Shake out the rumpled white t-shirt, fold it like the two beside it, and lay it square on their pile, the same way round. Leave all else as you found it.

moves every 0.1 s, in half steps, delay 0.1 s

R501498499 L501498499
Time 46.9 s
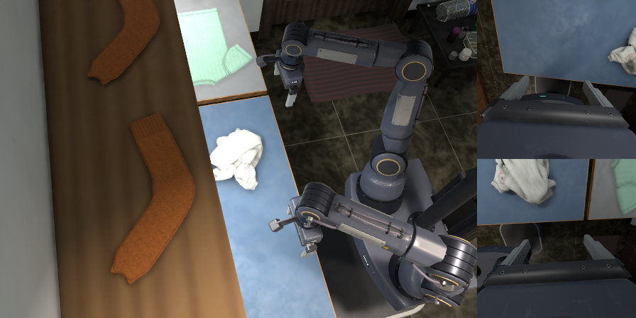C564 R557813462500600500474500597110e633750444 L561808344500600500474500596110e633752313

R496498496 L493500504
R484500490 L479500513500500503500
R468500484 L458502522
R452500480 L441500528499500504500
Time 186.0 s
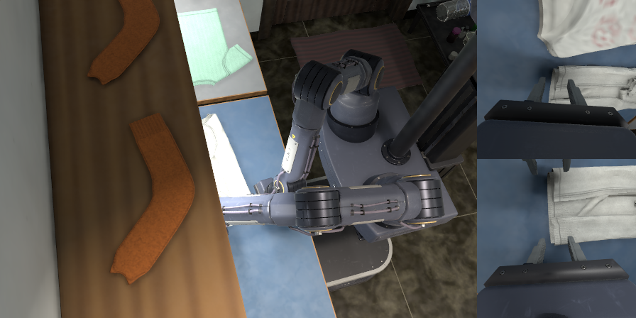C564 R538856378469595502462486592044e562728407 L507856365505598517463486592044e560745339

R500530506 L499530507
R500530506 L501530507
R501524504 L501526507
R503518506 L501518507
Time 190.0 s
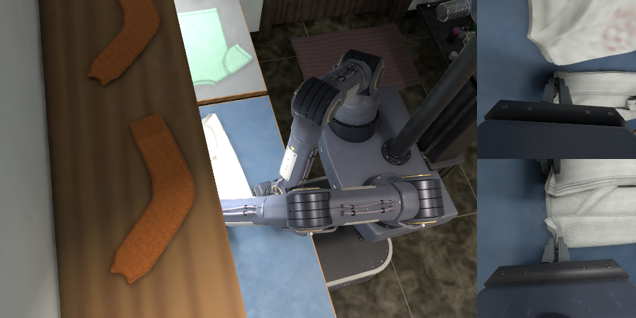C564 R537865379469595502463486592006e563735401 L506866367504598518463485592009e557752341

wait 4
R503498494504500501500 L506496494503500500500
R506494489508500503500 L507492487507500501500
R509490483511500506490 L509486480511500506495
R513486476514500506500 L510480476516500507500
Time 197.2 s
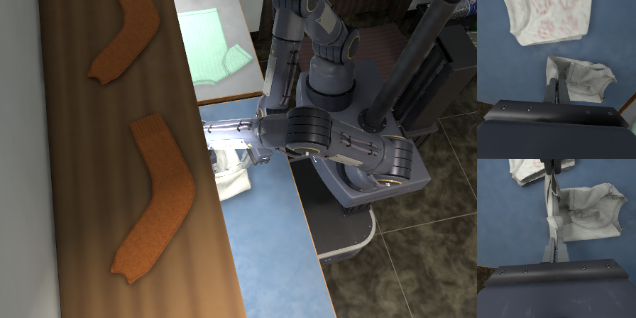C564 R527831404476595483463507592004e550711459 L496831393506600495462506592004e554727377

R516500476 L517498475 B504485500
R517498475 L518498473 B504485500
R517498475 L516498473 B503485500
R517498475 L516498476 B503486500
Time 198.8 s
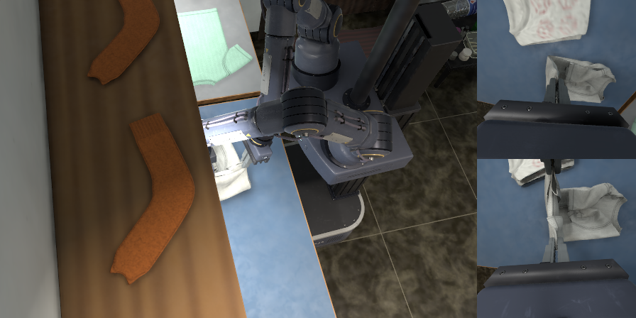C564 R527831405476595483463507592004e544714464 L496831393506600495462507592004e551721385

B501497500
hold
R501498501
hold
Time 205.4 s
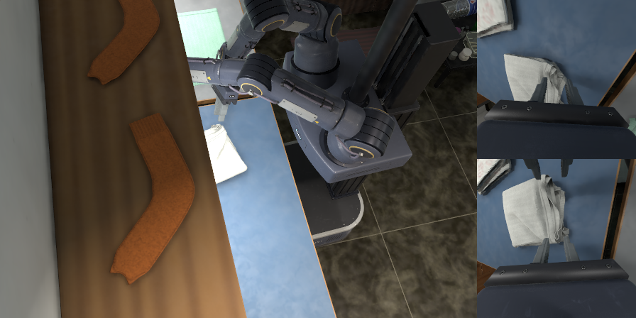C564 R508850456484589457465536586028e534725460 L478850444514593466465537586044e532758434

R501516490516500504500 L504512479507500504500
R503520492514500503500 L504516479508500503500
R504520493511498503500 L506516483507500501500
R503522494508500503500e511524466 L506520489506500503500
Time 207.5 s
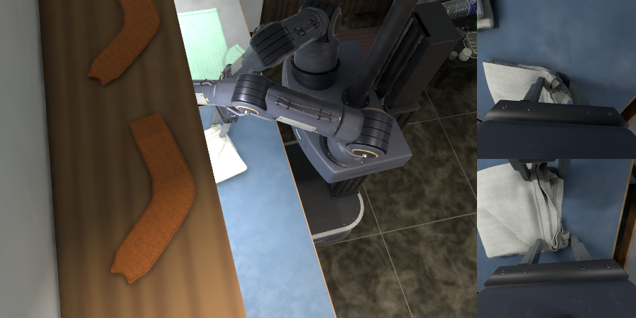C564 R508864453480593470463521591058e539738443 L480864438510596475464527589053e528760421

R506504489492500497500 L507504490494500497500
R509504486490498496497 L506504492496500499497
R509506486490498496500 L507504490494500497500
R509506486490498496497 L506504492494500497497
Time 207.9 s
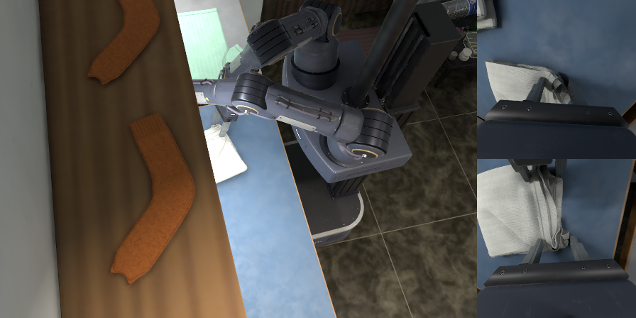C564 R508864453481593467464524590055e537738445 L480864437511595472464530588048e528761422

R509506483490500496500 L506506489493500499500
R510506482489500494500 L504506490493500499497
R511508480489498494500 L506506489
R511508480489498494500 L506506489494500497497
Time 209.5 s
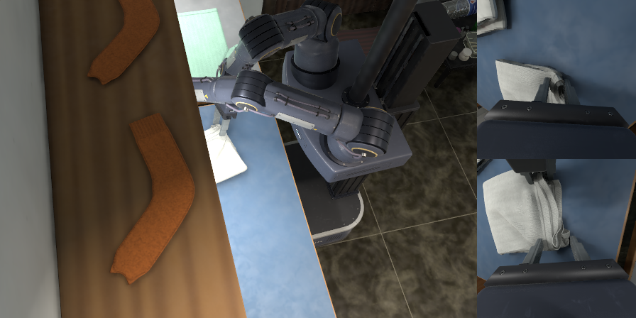C564 R508863453484590459465534587055e532739448 L481864435515592463465540585028e528764426

hold
L504504493499500499497
hold
L503504494499500499497
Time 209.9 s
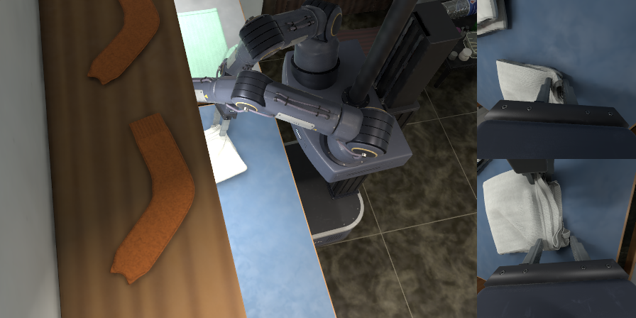C564 R508863453484590459465534588055e532738448 L481865435515592463465540585023e528765426

R514514472487498493490 L503504494500500500490
R514514472487498493490 L503504497500500500490
R514514472487498493490 L501502499500500500493
L501502499500500500493
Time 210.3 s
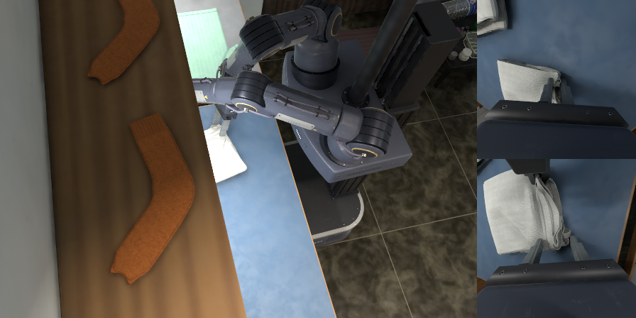C564 R508863452484590459466533588055e532738448 L481865434516591462466541584011e528765426

L503502500501500501494
R506512489492498497490 L501504501501500501495
R506512489492498497490 L500504500501500501495
R504508490494500497490 L501504499501500501495
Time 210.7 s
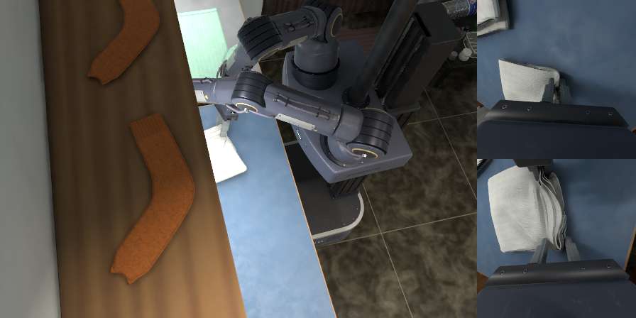C564 R510864450486589456465538586034e531739449 L481865434516591462465541584009e528765426

R504510490496500499490
R504510490496500499490
R501506493497500500490 L501504501
R503506494497500500490
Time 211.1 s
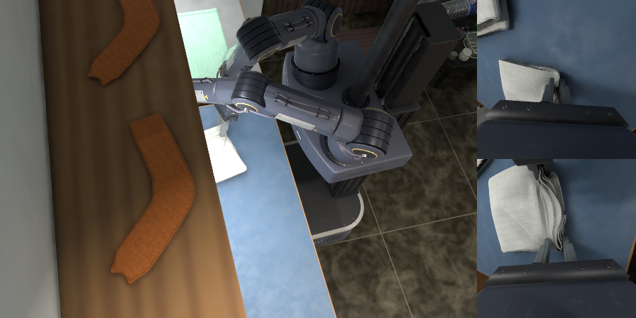C564 R510864450487588455466538586024e530740449 L481865434516591462465541584009e528765426

R503506494497500500490
hold
R501506493499498499490
R501502496499498499493
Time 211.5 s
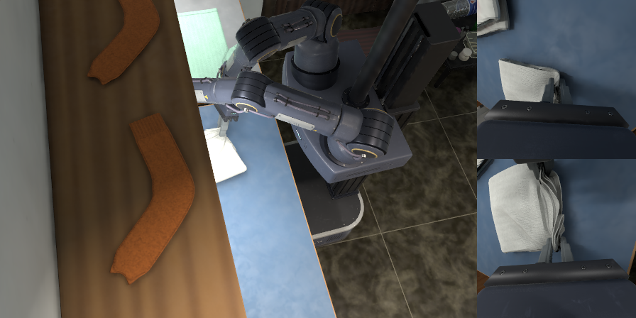C564 R510865449486588454466539585015e530740449 L481865434516591462465541584009e528765426

R501502499499500499492
R501502499500500500492
R501502499
hold
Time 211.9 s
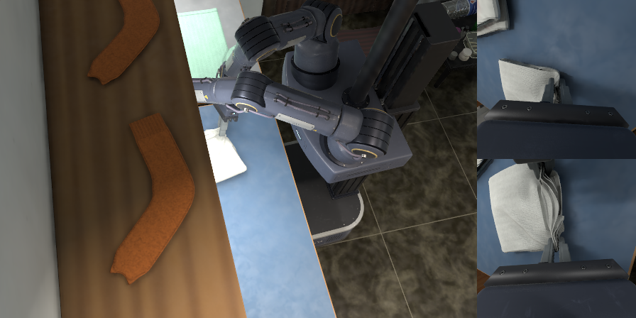C564 R510865449487588454465539585009e529740449 L481865434516591462465541584009e528765426

hold
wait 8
Re489498514
Re472486542
Re460480565
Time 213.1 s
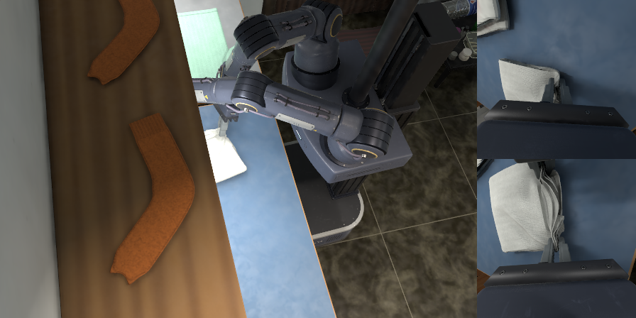C564 R510865449487588454465540585009e529740450 L481865434516591462465541584009e528765426

R500502500500500500500e457482573
Re460488571
R500496500e472488559 L501500501
R501486499500500500500e491482540 L501490501
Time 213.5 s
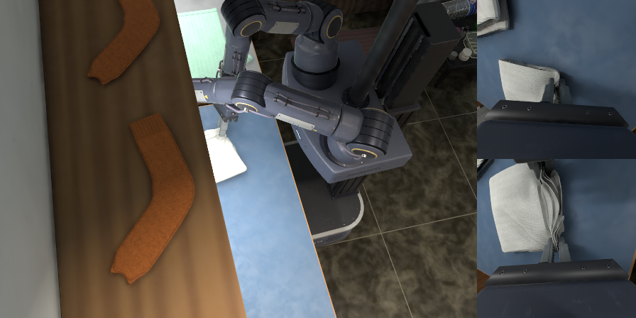C564 R510865449487588453465540585009e520736465 L481865434516591462465541584009e528765426

R503472497 L501474499
R504458493499500499500 L500458500
R504450493500500500500 L500446500501502501500
R504450493504500504500 L503446497506502503500
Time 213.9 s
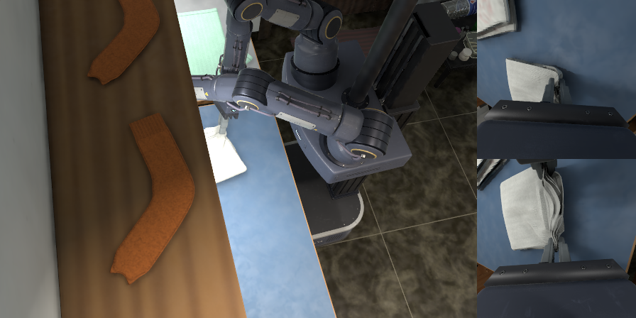C564 R510858448488587453466541585008e521730473 L481858434515592463465540585008e529761425

R504450493508500506500 L503446494508500506500
R504450493508502506500e547450510 L504446493508500506500
R504450493508502506500 L504448493508500506500
R504448493508500506500 L506448492508500506500
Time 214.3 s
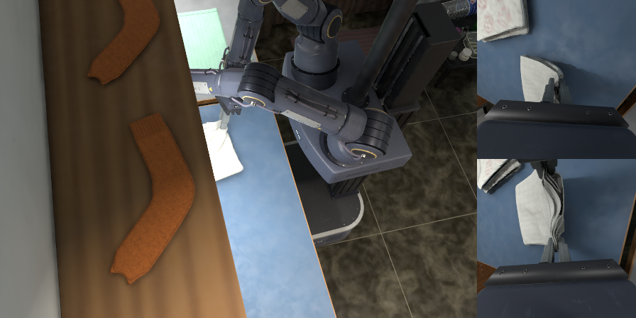C564 R511847447484589458465535587008e530718476 L481847433511594468465534587008e531749421

R504446493508500506500 L507448493508500506500
R506446494508500506500 L506446494507502504500
R506448494510500507500 L506446494508502506500
R503450497510502507500 L504448496510500507500
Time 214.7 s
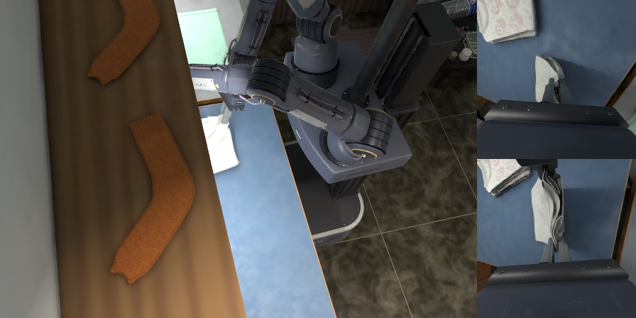C564 R511836445480591464463527589008e539709485 L482835431507596474464527589008e536738415

R503448497508502509500 L504448496510500507500
R503450497510500510500 L503450497510500507500e520468466
R504450496511500509500 L503450497510500507500
R501448496510500507500 L503448497511500509500
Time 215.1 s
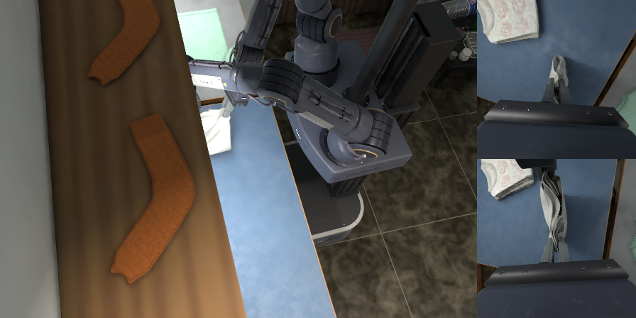C564 R512824445473592471463518591008e546703495 L483824431501598481463518591008e541729409

R503450497510500507500 L504448499511500509500
R503450497510500510500 L503448497510502507500
R503448494510500510500 L503448497511502506500
R501448496511500509500 L504448496513500507500
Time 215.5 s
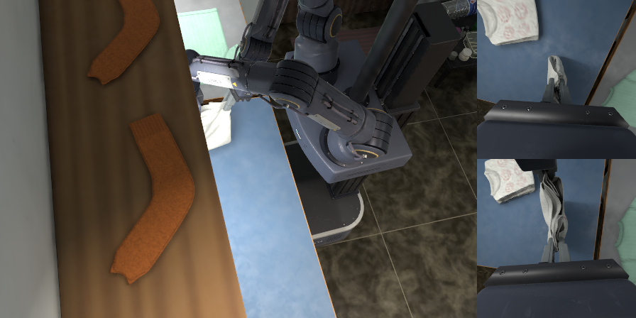C564 R512813444467592478462509592008e553700503 L483813430495599489463509592008e547722403

R503452497510502507500 L504452496510500507500
R503462497506502506500 L506464497506500506500
R503478500504500504500 L503476500504500504500
R500490500
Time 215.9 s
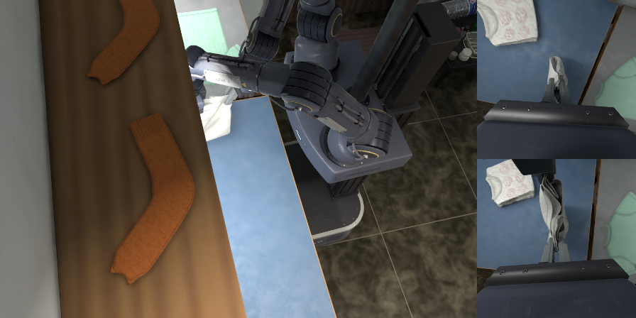C564 R512804444463591483462502593008e557699507 L483804429491599495462501593008e553717398

L503498500
hold
hold
R504498501
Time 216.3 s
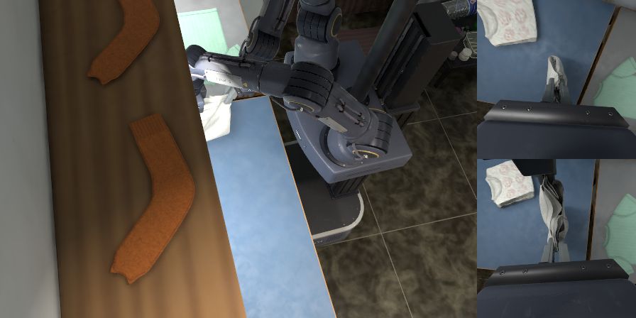C564 R512804444462591484462501593008e558699507 L483803430490599496462500593008e553716398

hold
hold
hold
hold
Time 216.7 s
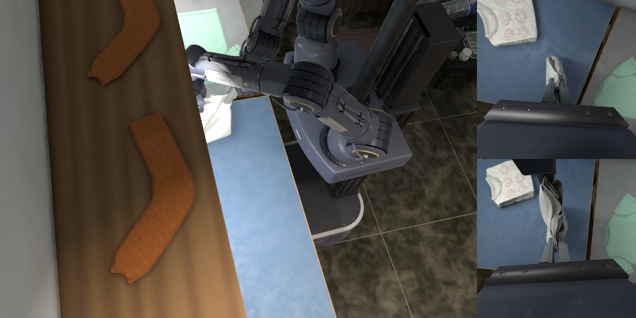C564 R512803444462591484462501593008e558699507 L483803430490599496462500593008e553716398

hold
hold
hold
B501507500
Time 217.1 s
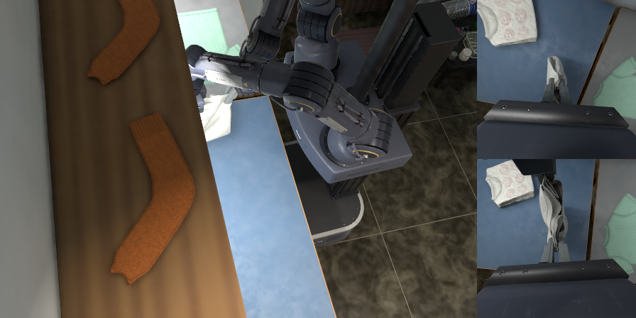C564 R512803444462591484462501593008e558699507 L483803430490599496462500593008e553716398

B503521500
B505536500
B506547500
B507553500
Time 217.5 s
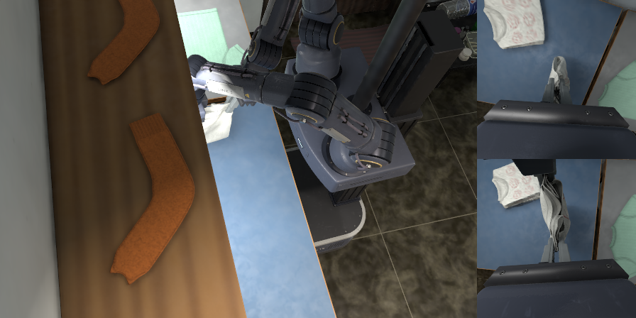C564 R513803433462591484462501593008e559699498 L485803419490599496462500593008e555716389

B507552500
B506545500
B504533500
B502518500
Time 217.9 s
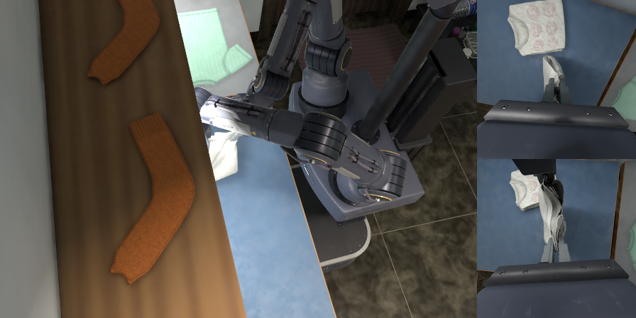C564 R516803411462591484462500593008e562699477 L488803397490599496462500593008e558716368

hold
hold
hold
hold
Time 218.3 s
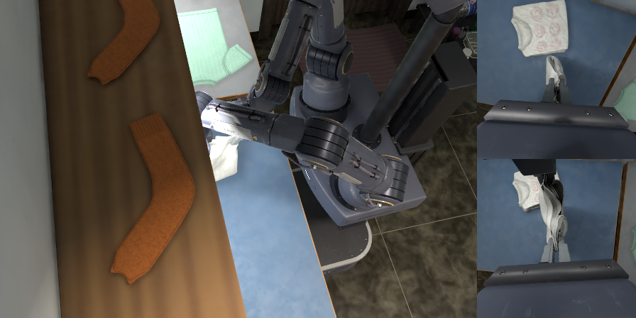C564 R517803410462591484462501593008e563699473 L488803396490599496463500593008e558716363

hold
hold
hold
hold
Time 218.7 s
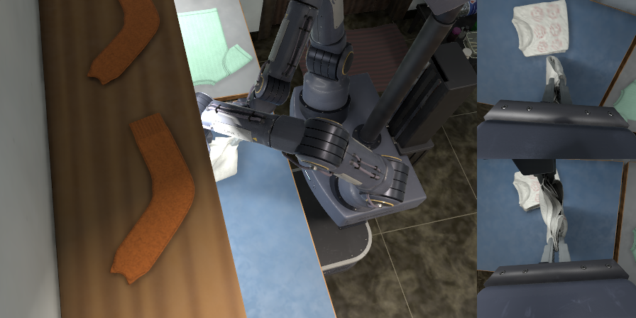C564 R517803409462591484462501593008e563699473 L488803395490599496462500593008e558716363

hold
hold
hold
hold
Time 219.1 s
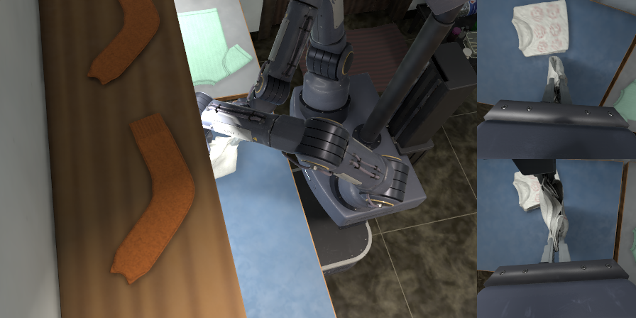C564 R517803409462591484462501593008e563699473 L488803395490599496462500593008e558716363

hold
hold
R493500499501498501500 L492500497501498501500
R480502497503498503500 L480502494503498503500
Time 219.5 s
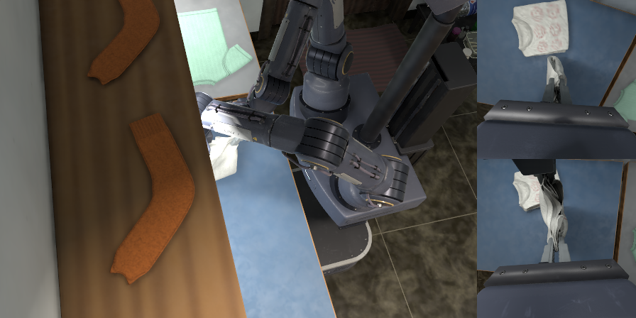C564 R517803409462591484462500593008e563699473 L488803395490599496462500593008e558716363

R467502493503496506500 L469504489503496506500
R460502491504494507500 L460504489504494507500
R458504491504494507500 L456504487506494509500
R458506491504494507500 L458506489506494509500
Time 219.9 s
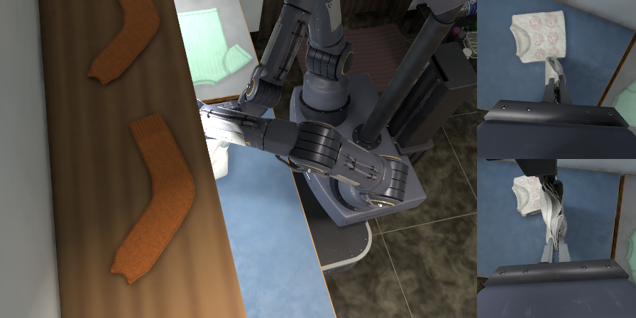C564 R509804408459590485459496591008e560699469 L480804393487599498459496591008e555719363

R455506491506494509500 L458506489506494509500
R455504491506494509500 L458506489504494507500
R453504493504494507500 L455504489504494507500
R452504494504494507500 L453504490506494509500
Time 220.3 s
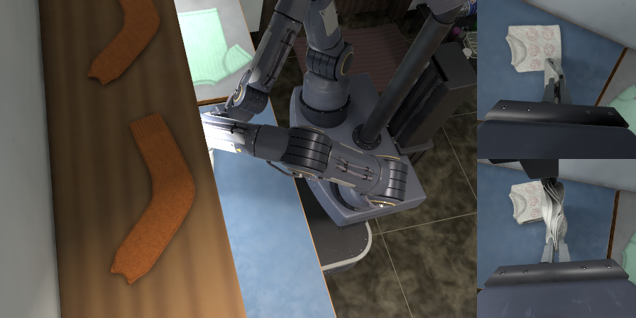C564 R498806406455588487455491589008e555701464 L470806390482598501455491589008e551723362

R453504493504494507500 L455504489506492509500
R453502490504494507500 L458506486506492509500
R453500493504494507500 L458506486506494509500
R453500493506494509500 L456504487506494509500
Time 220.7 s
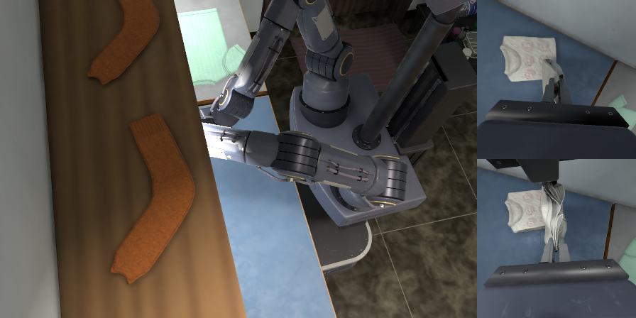C564 R487807404452587487452486586008e550704460 L460808387476597504451485586008e547728362

R455502491506494509500 L456504490504494507500
R455504489504494507500 L456504487504494507500
R455504489504492507500 L456506487506494509500
R456504490504492507500 L458504489506494509500
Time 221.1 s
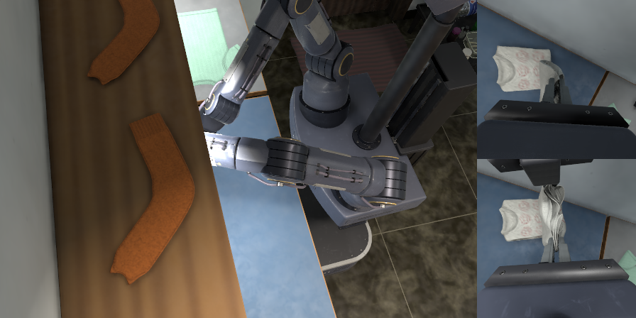C564 R476808402448585488448480583008e545707455 L450809384471596506449479583008e542735362

R458504491504494507500 L458504489504494507500
R459504493504494507500 L456506487504494507500
R465502496504496507500 L466506489506494506500
R475500497503498506500 L477502491504496504500
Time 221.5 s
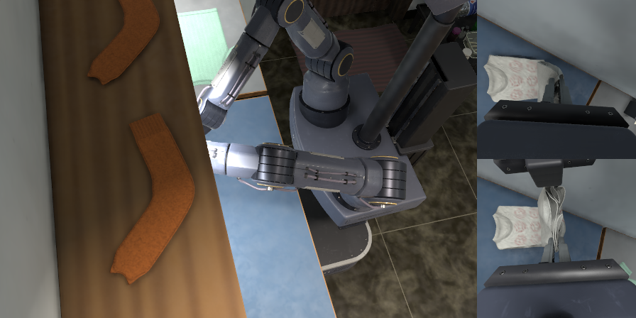C564 R467809400445582489446474580008e540711452 L440811381466594508446474580008e537744363

R490498499 L490498496
L500498500500498503500
hold
L503498500
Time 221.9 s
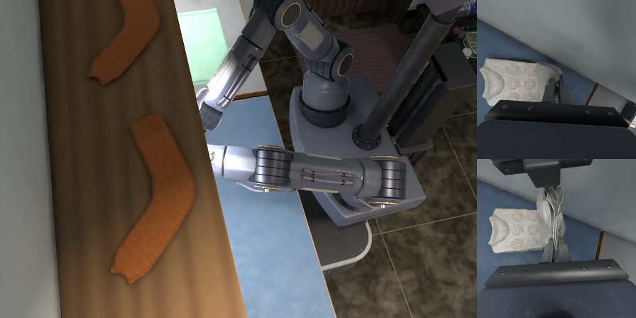C564 R464810399443582489446473579008e539712451 L438811381464593508445472579008e536747364

hold
hold
L503498500500500500500
hold
hold
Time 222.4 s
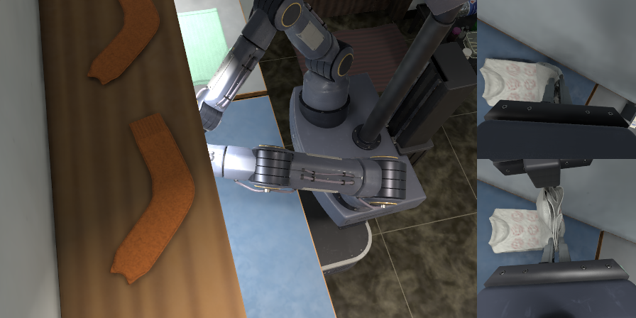C564 R464810399443582489446473579008e539712451 L438811381465593508445472579008e536747364

hold
hold
hold
R503504497501498501500 L504504499
R504512496 L506512497501500501500
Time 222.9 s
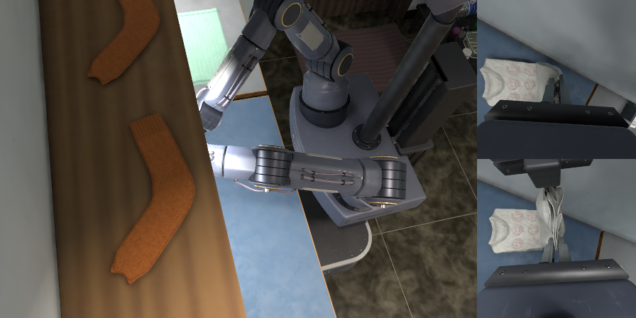C564 R464810399443581489445473579008e539712451 L438811381465593508445472579008e536747364

R504522496503500503500 L506520494503500503500
R509528494506500503500 L509526492506500503500
R513526487507500504500 L513524487508500503500
R514518480510502507500 L514518483511500506500
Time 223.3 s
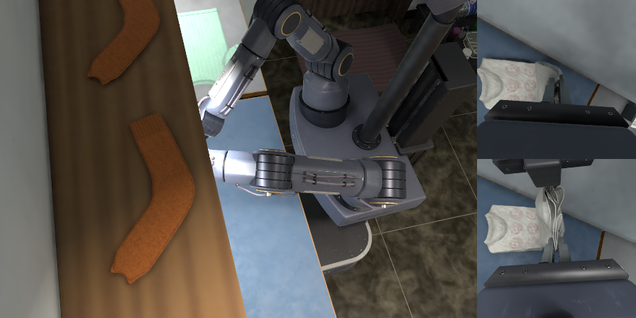C564 R465815398442581491445469578008e539713446 L439816379463592511446469578008e536746361

R518510476513502507500 L517510480513500507500
R523508475513500507500 L520508477513500507500
R521508476513500507500 L520506477513500507500
R520510477513502507500 L520508477513502507500
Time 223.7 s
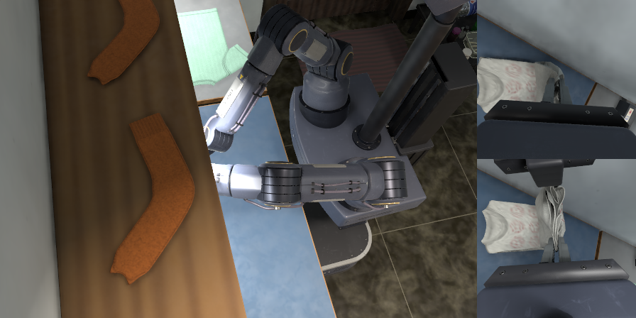C564 R469818393438578498448460575008e542716436 L442819374459589519448460575008e540743352

R518510476513502507500 L518510476514502506500
R518512476513500507500 L518510476514500506500
R518512476511500506500 L518510476513500507500
R518510476511500506500 L518510476511500509500
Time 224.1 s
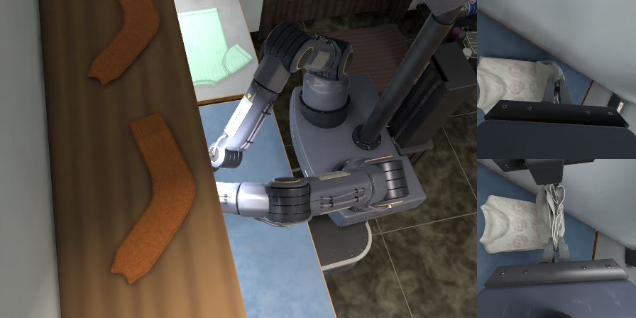C564 R473821387434575506451450571008e545719427 L446822369455585528450450571008e544742342

R517512477511500506500 L516512479511502506500
R516516479511502506500e502528465 L516512479511502506500
R514518480513502507500 L516514479513500507500e516526451
R514518480511500509500 L516516479513500507500e517530449
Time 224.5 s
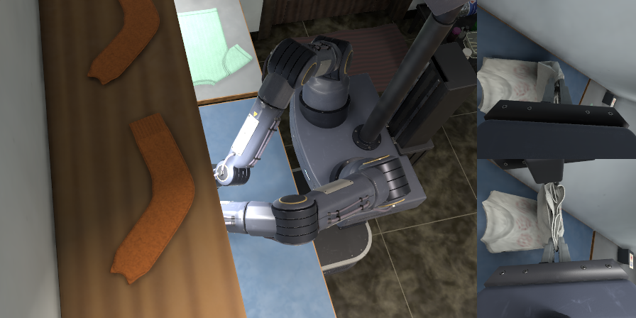C564 R476824382431571513454442567008e547724419 L449825364451580535454442567008e548744332

R516518482510500507500 L516516479513502507500e516532453
R516518482511500506500 L516518482513502507500e517534455
R514516480511502506500 L516520484513500507500e517536458
R516516482511502506500 L516520484511500506500e517538460
